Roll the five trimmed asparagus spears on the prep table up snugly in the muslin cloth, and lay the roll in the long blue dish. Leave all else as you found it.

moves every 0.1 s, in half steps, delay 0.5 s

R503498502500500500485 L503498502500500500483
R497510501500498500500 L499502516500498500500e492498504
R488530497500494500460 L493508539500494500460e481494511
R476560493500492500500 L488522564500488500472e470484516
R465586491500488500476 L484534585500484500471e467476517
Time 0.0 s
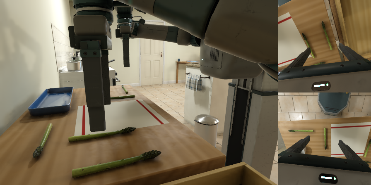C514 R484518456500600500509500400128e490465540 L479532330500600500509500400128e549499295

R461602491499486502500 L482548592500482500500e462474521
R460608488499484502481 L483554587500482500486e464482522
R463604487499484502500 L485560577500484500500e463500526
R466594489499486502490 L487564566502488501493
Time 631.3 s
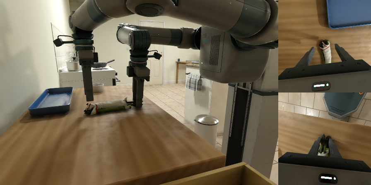C514 R496557422495598520531521407037e485476491 L450543405500600500466500594090e506468341

hold
hold
hold
hold
hold
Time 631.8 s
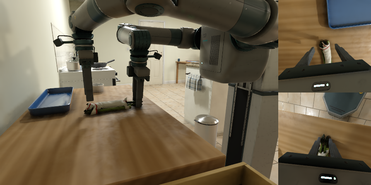C514 R496557422494598520531521407036e485476491 L450543405500600500466500594090e506468341

hold
hold
hold
hold
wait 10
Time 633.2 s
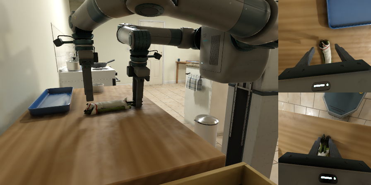C514 R496556422494598520531521407036e485476491 L450543405500600500466500594090e506468341

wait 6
R503498502500500500497
hold
hold
R502498501
hold
hold
hold
hold
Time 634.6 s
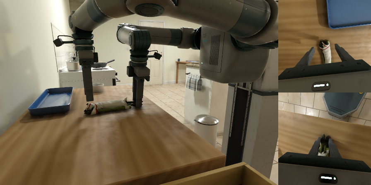C514 R496556423494598520531521407036e485476491 L450543405500600500466500594090e506468341

hold
hold
hold
hold
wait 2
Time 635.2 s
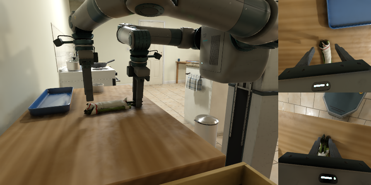C514 R496556422494598520531521407036e485476491 L450543405500600500466500594090e506468341

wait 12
R508498503
R514496504
R519494508
R521494509
R521494509
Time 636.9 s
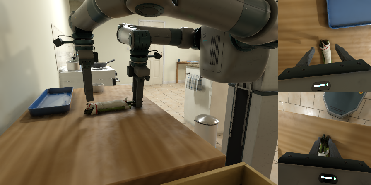C514 R496556422494598520531521407036e485476491 L450543405500600500466500594090e506468341

R519494508
R519496508
R519496508
R519496508
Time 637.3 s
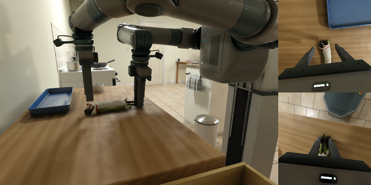C514 R498556423494598520531521407035e485476491 L450543405500600500466500594090e506468341

R519494508
R517494507
R517494507
R520494506
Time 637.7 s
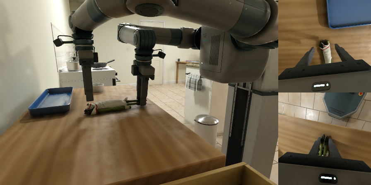C514 R501556424494598520531521407035e485475491 L450543405500600500466500594090e506468341

R520494506
R520494506
R517494507
R513496506
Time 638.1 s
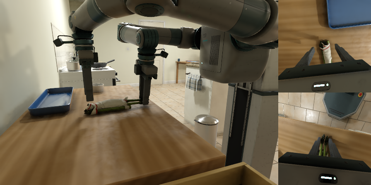C514 R504555425494598520531521407035e485475492 L450543405500600500466500594090e506468341

hold
hold
hold
hold
